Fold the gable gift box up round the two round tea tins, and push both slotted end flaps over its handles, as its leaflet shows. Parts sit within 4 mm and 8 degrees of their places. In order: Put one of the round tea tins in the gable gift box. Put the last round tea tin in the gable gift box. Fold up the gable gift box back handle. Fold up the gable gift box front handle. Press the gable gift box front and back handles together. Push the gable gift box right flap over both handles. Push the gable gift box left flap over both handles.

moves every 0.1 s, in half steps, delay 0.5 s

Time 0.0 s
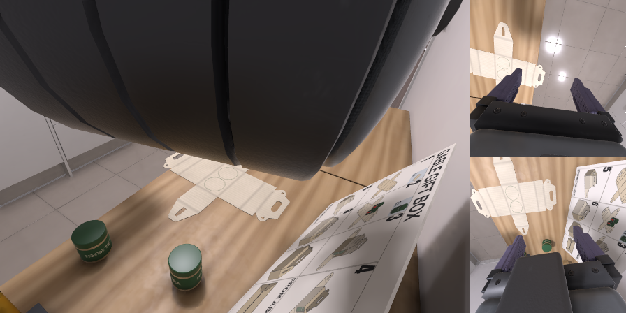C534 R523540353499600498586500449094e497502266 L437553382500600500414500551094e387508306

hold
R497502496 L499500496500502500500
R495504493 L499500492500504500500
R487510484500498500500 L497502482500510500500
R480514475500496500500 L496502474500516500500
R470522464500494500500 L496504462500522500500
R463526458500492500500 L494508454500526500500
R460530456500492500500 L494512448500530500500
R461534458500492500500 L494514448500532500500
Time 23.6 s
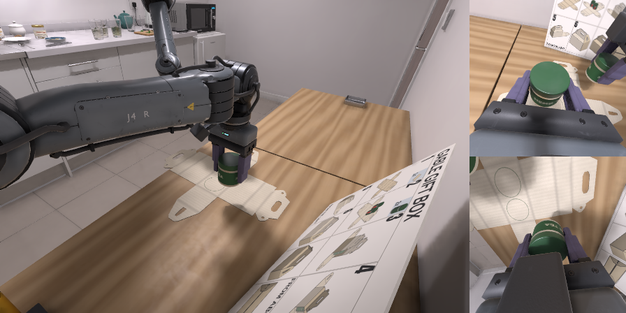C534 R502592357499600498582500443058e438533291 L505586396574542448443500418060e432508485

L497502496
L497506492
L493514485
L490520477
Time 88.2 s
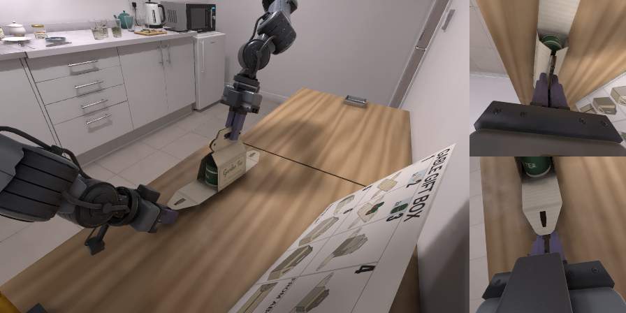C534 R468610343539575554581500441012e393502290 L499583387479593470581499442008e535505479

L496502490507500495500
L497502492507500495500
L495504495506500497500
L493504497506500497500
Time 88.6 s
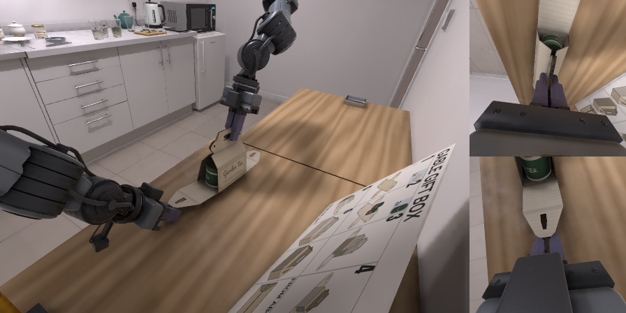C534 R469610344539575554581500441012e393502290 L499583386480594472581500442008e535506476

L495502497
L497502496
L498504498
L498506498
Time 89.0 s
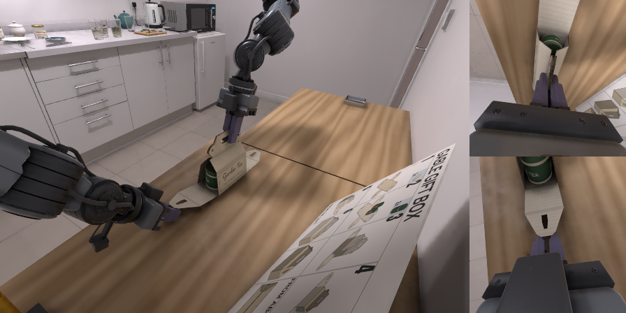C534 R469610343539575554581500441012e393502290 L498584385484596477581499442008e535507470

L498510500
L500512500502500500500
L500516500
L498520500
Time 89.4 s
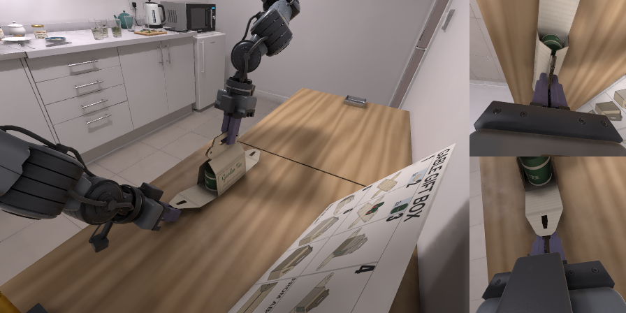C534 R469610344539575554581500441012e393502290 L497584384485597479581500442008e535508468

L496524501502500500497
L494526501
L494524501
L494522501500500500500
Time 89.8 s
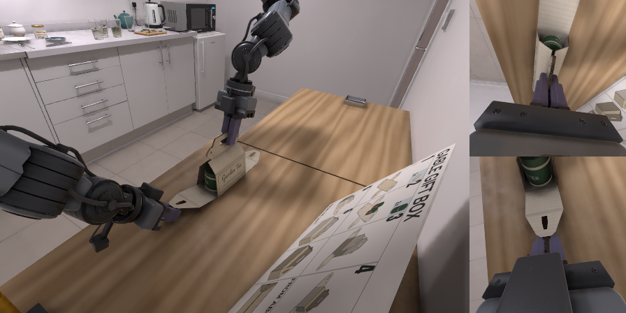C534 R469610344539575554581500441012e393502290 L497585384485597479581500442008e535508468

L494518501
L496516501
L496512499
L496510499
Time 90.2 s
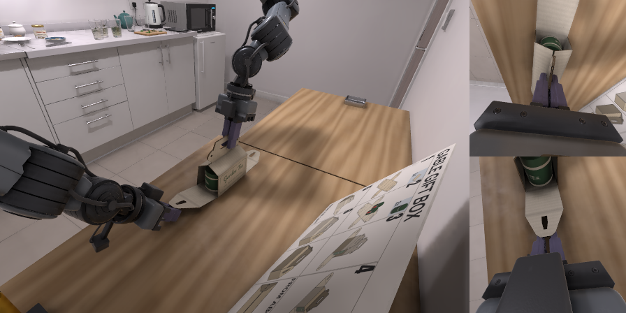C534 R469610344539575554581500441012e393502290 L497588384485597479581500442008e534509468

hold
hold
hold
R500498500
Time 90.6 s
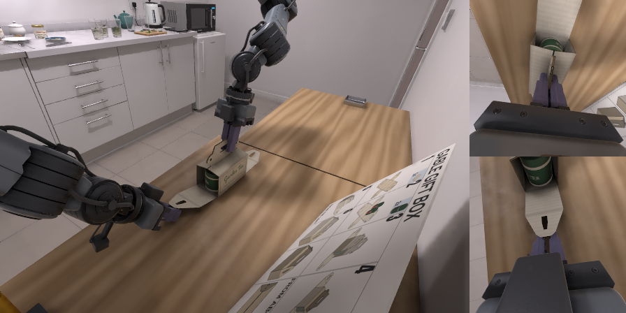C534 R469610344539575554581500441012e393502290 L497590384486597479581499442008e533510468

R500494502 L496506501
R502488502 L496508501
R503486504 L496508503
R503482504502500498500 L496508503
R505478505 L496510503
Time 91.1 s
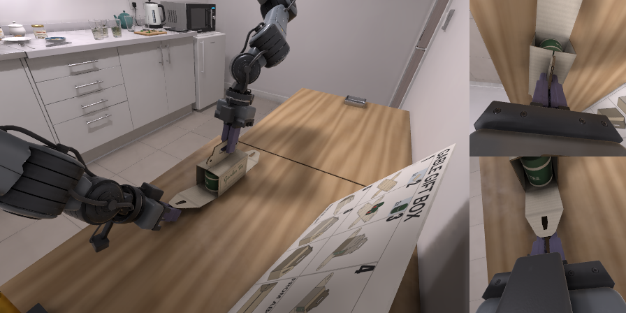C534 R469610344539575554581500441012e393502290 L497591384486597479581499442008e533510468

R505476507
R508476509502500500500
R508478511e505490491
R508478513 L496508503
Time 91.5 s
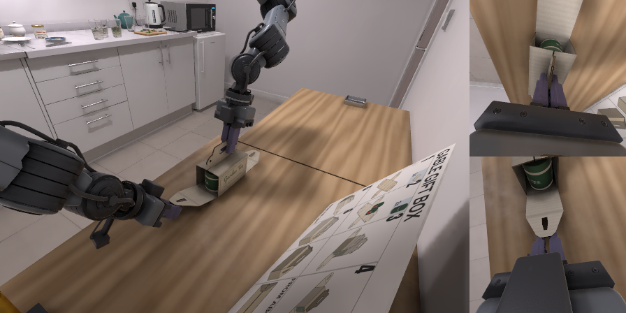C534 R470608344539575554581500441012e393501289 L497591384486597479581499442008e533510468

R508478513502500498500
R509480515
R509482517504500497500
R511482516
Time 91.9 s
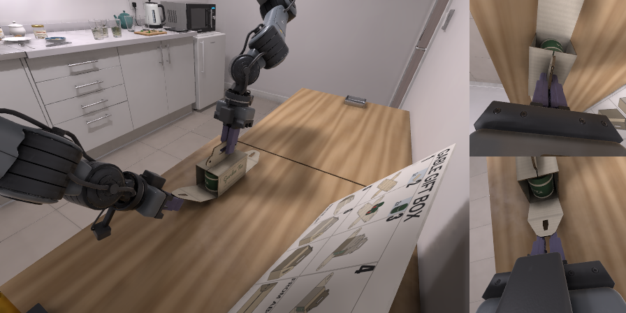C534 R471602347540573555581500441012e392499288 L497592384486597479581499442008e533510468

R511484516504500497500
R513484518506500497500
R513488520508500497500
R515488518505500495500
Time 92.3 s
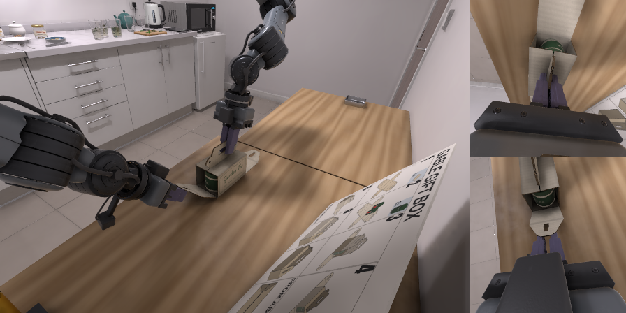C534 R473598349541572556581499441012e392498287 L496592384486597479581499442008e532510469

R515490518505500495500
R513490520505500495500
R511492518506500497500
R508496513504500497500
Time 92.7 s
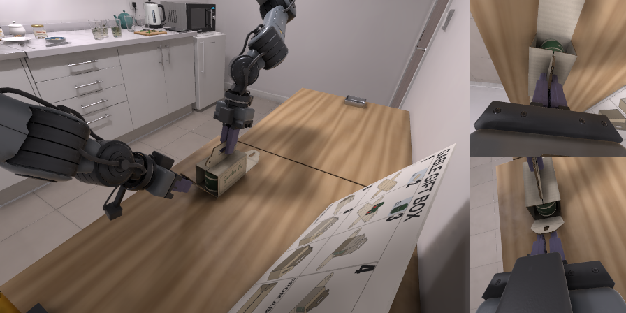C534 R476594353542570558581500441012e393499288 L496592384485597479581499442008e532510469

R505498507
R503500504502500500500
hold
hold
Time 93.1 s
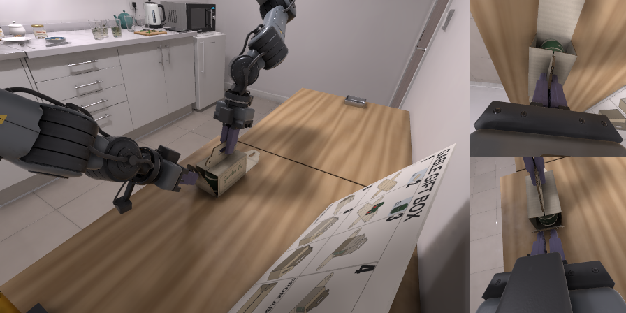C534 R479592358545565561581500441012e394500289 L496592384485597479581499442008e532510469

hold
R500500502
R501498504502500498500
R503498508504500497500
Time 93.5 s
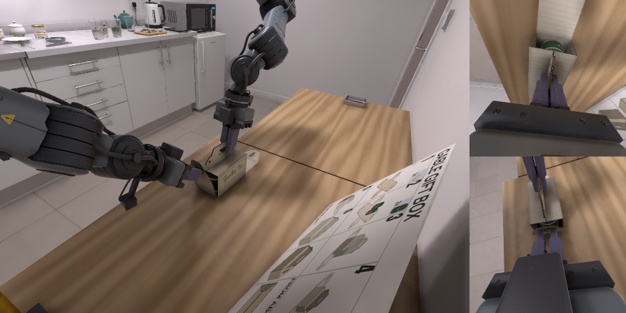C534 R480592359545564562581500441012e394501289 L496592384485597479581499442008e532510469

R503498508504500497500
R508498511506500497500 L500504500
R508498511505500495500
R508498513505500495500
R508498511506500497500
